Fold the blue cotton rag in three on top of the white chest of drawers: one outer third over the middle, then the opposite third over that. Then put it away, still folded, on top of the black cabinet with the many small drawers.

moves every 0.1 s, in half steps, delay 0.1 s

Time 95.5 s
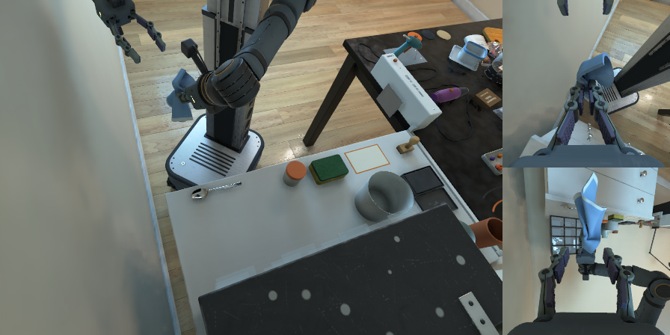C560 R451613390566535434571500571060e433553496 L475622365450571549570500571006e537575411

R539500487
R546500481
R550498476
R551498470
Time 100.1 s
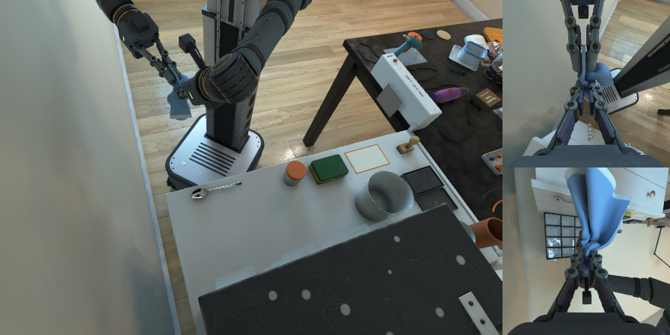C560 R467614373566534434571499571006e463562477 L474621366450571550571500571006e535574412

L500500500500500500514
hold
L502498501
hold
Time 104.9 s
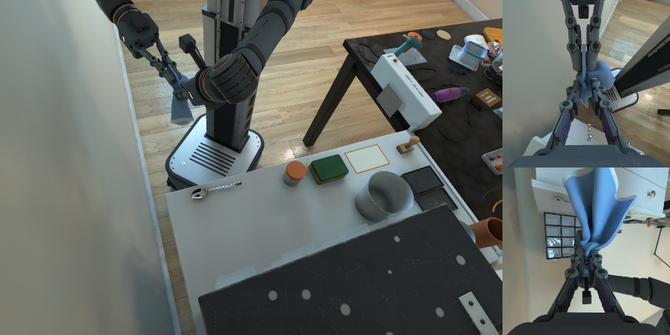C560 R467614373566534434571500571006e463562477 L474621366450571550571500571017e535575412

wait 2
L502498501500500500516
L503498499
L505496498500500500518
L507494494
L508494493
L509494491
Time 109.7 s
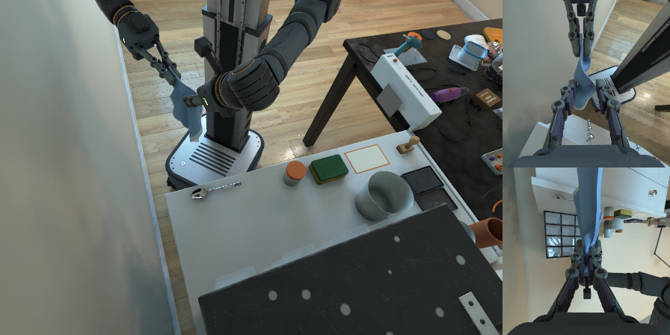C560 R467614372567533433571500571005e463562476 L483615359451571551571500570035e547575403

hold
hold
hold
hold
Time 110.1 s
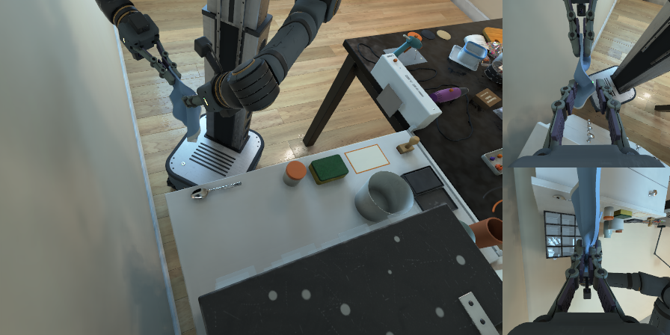C560 R467614372567533433571500571005e463562476 L483615359451571551571500570035e547575403

hold
hold
hold
hold
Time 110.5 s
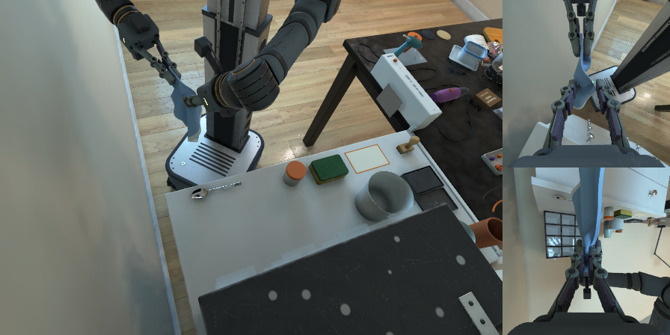C560 R467614372567533433571500571005e463562476 L483615359451571551571500570035e547575403

hold
hold
hold
hold
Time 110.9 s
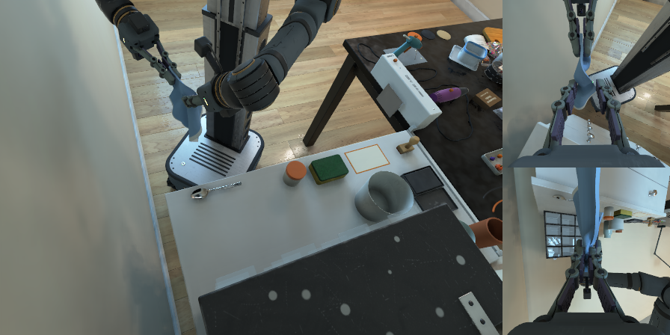C560 R467614372567533433571500571005e463562476 L483615359451571551571500570035e547575403

hold
hold
hold
hold
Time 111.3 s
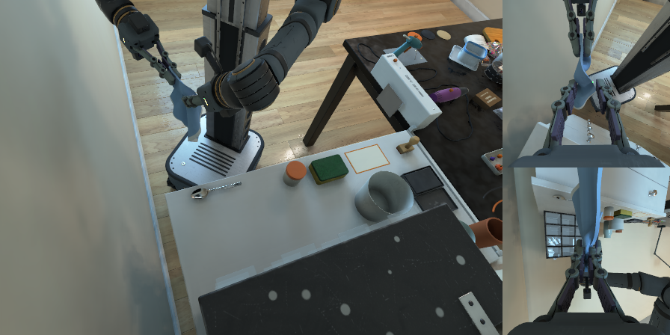C560 R467614372567533433571500571005e463562476 L483615359451571551571500570035e547575403

hold
hold
hold
hold
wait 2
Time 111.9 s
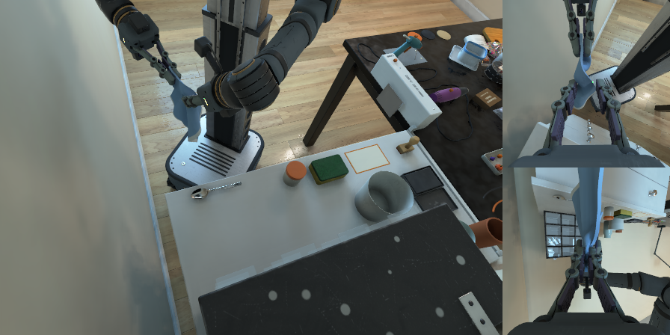C560 R467614372567533433571500571005e463562476 L483615359451571551571500570035e547575403

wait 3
L504496491
L506496487
L507494484
L507494484
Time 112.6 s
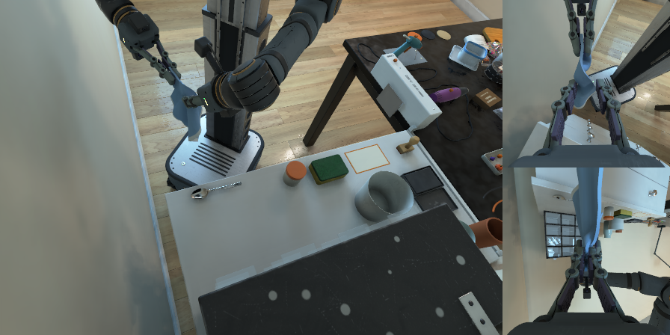C560 R467614372567533433571500571005e463562476 L483615358451571551571500570034e547575402

R499500508502500501496 L507494485
R498500510502500501497 L507496485
R498500510 L507494485
R497500512502498501509 L507494485
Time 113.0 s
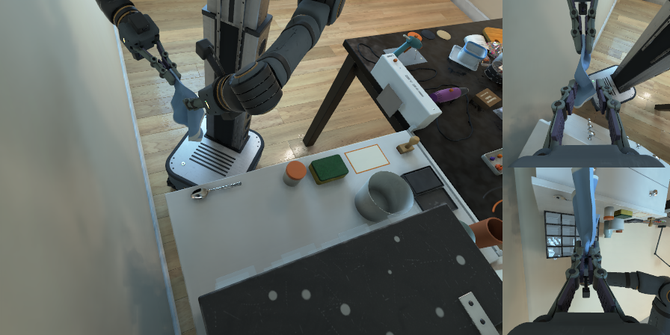C560 R467614372566534433571500570004e464562476 L483615356451571551571500570034e548575400

R497502512502498501490 L507494485
R497500507500498500497 L506496492
hold
hold
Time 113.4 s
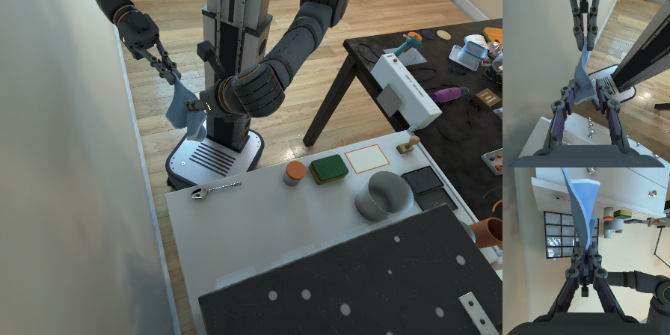C560 R467614372566534433571500571005e463562476 L484614355451571550571500570035e549575398

R499500508502500501509
R499500508502500501490 L502498496
R499498506502500501497
hold
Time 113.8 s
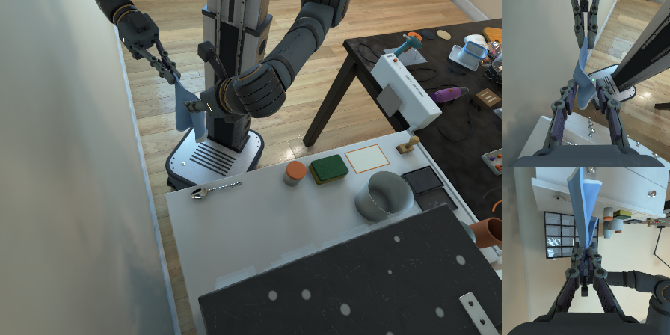C560 R467614373566534433571500571004e463562477 L485614354451571550571500570035e550575398

hold
R500500504500500500515
hold
R499498502500500500494
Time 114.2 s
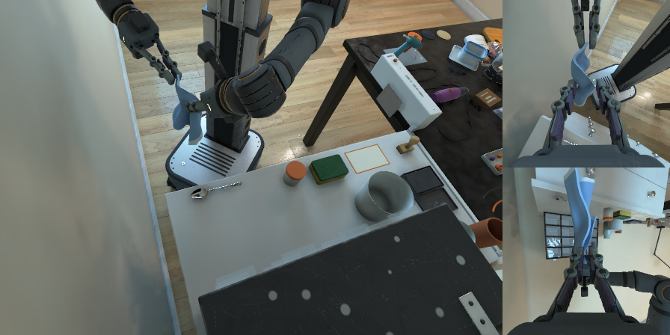C560 R467614373567534434571500571012e463562477 L485614354451571550571500570035e550575398

hold
R499498502
hold
hold
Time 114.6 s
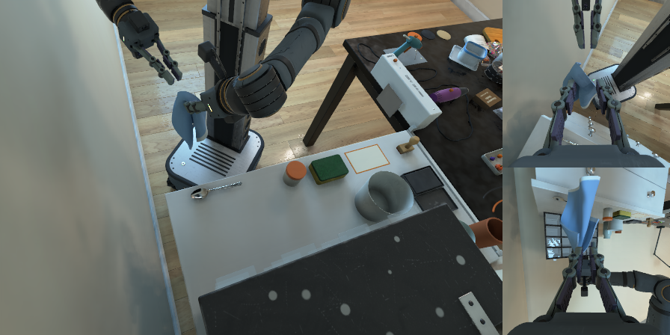C560 R467614373567535434571500571004e463562477 L485614354450571550571500571035e550575398

hold
hold
hold
hold
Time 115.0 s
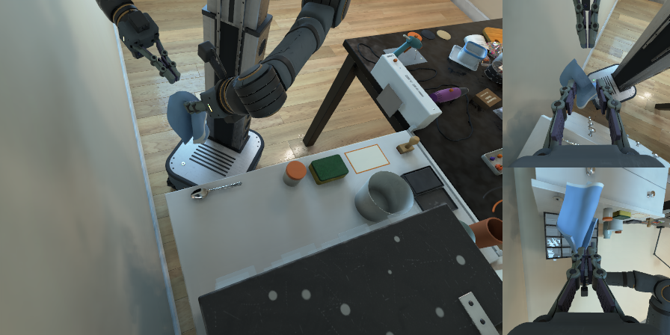C560 R467614373567535434571500571002e463562477 L485614354450571550571500571035e550575398

hold
hold
hold
hold
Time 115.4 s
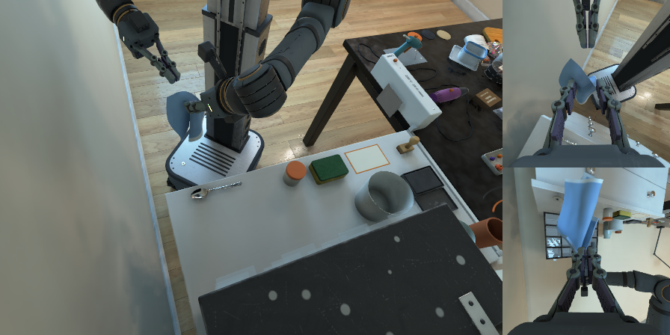C560 R467614373567535434571500571002e463562477 L485614354450571550571500571035e550575398

hold
hold
hold
hold
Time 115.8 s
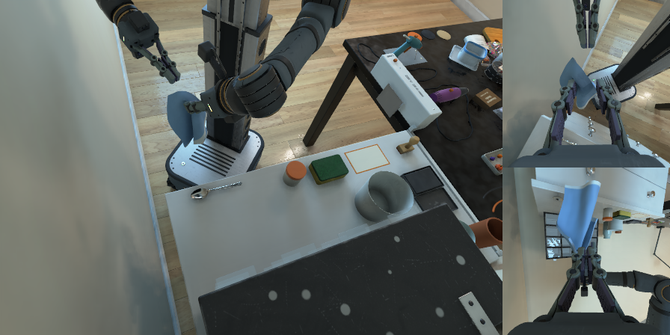C560 R467614373567535434571500571002e463562477 L485614354450571550571500571035e550575398

hold
hold
hold
hold
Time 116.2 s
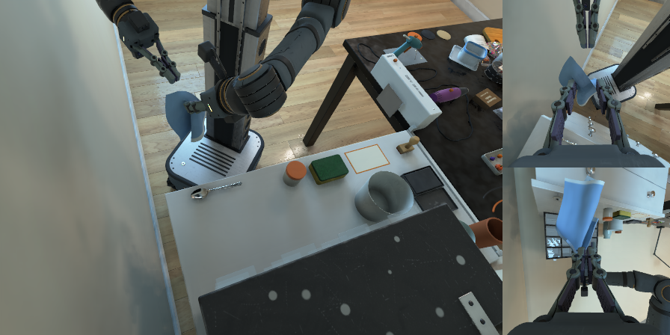C560 R467614373567535434571500571002e463562477 L485614354450571550571500571035e550575398

hold
hold
hold
hold
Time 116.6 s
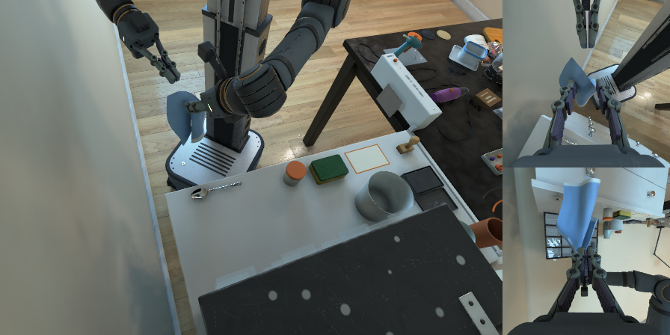C560 R467614373567535434571500571002e463562477 L485614354450571550571500571035e550575398

hold
hold
hold
hold
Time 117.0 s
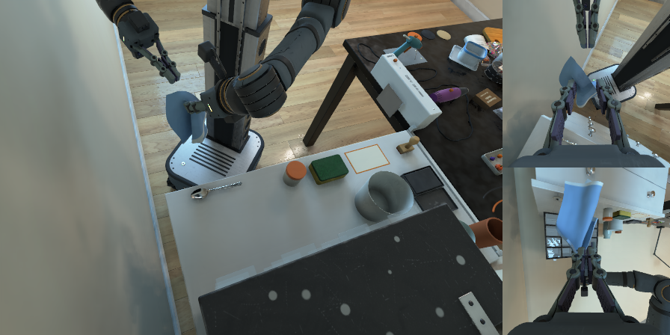C560 R467614373567535434571500571002e463562477 L485614354450571550571500571035e550575398

hold
hold
hold
hold
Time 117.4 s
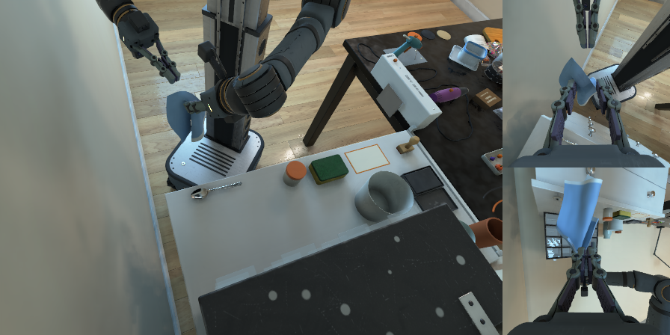C560 R467614373567535434571500571002e463562477 L485614354450571550571500571035e550575398

hold
hold
hold
hold
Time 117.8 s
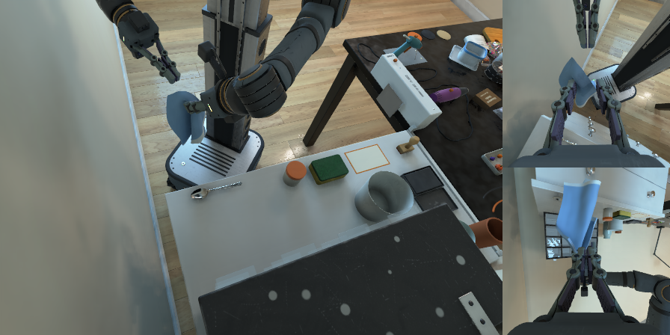C560 R467614373567535434571500571002e463562477 L485614354450571550571500571035e550575398

hold
hold
hold
hold
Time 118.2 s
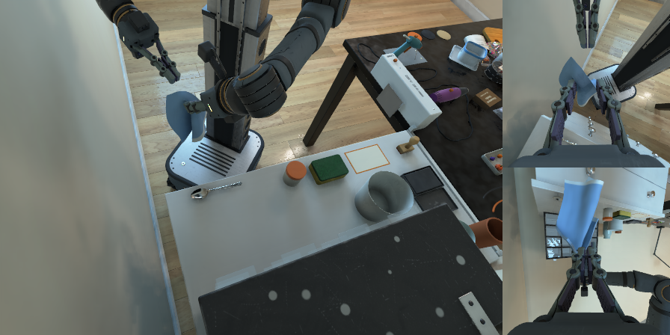C560 R467614373567535434571500571002e463562477 L485614354450571550571500571035e550575398

hold
hold
hold
hold
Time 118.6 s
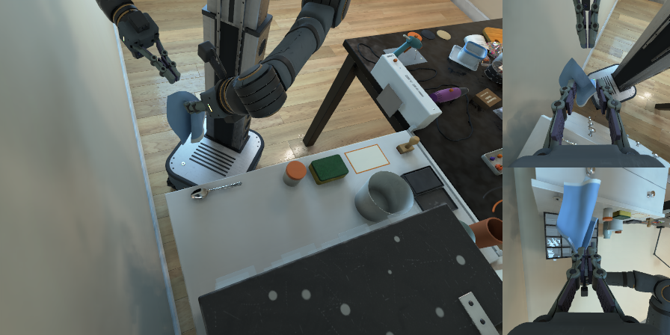C560 R467614373567535434571500571002e463562477 L485614354450571550571500571035e550575398

hold
hold
hold
hold
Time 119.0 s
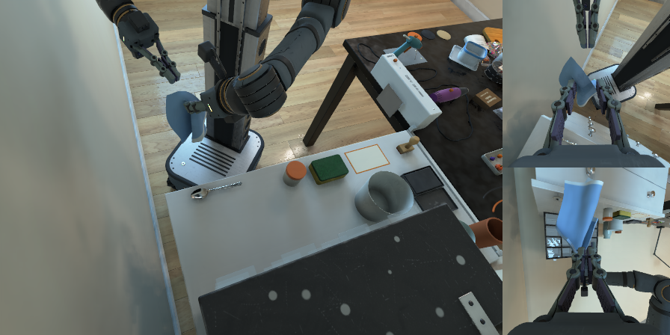C560 R467614373567535434571500571002e463562477 L485614354450571550571500571035e550575398

hold
hold
hold
hold
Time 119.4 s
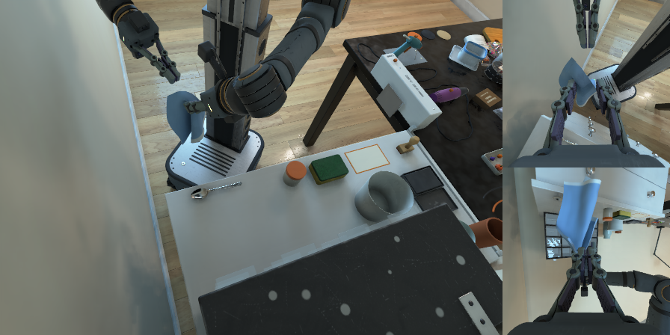C560 R467614373567535434571500571002e463562477 L485614354450571550571500571035e550575398

hold
hold
hold
hold
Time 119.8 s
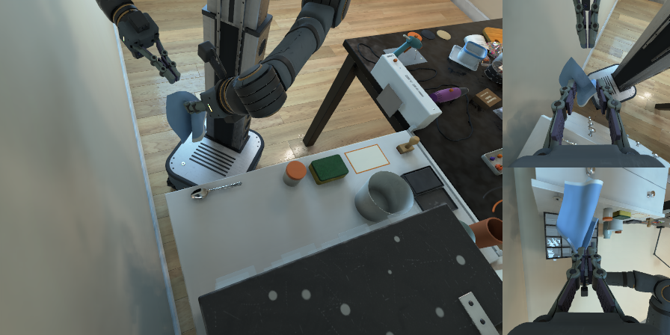C560 R467614373567535434571500571002e463562477 L485614354450571550571500571035e550575398

R495500502500500500527 L501496503
R488502503500500500540 L503494503
R481504503500500500540 L506492507
R480504500500500500540 L507490510
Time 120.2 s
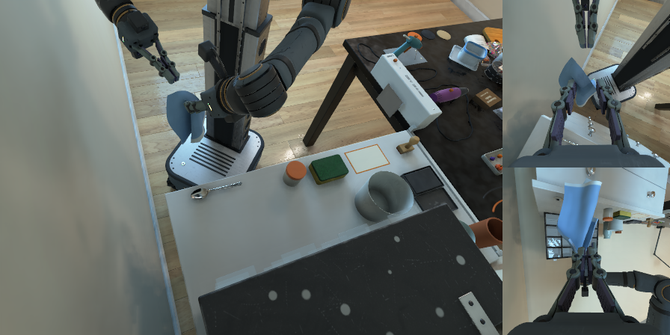C560 R466614373566535434571500571002e462562477 L485614354450571550571500571035e551575398

R482504496500500500540 L505488513
R484502493500500500533 L504486515
R488502492 L503488519
R491500496 L500488520
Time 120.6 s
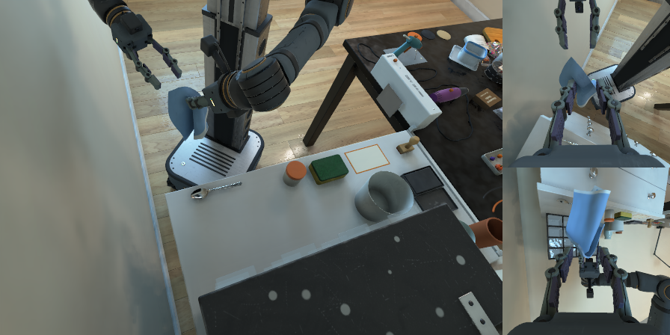C560 R463615372567534434570500571055e457564477 L486612356450571550571500571035e552574399

R496500498 L494490519
L489492519
R503498499 L485494519
R503498497 L484496521
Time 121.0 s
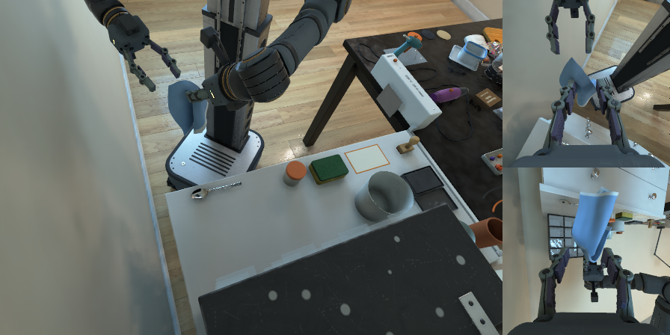C560 R462615371567535434570500571059e456564477 L485610359450571549571500571035e552574402

R503498497 L485498519
R503500497 L486498518
R505500498 L486500516
R505498498 L487498514
